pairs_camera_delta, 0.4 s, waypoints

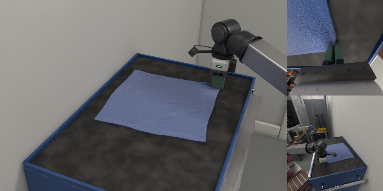R 249 -39 1167, -3 86 51, 33 -47 82, 5. Camera 610, 2 -84 -54

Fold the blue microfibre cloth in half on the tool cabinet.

position x=-1 y=-12 z=-10 grip=-5
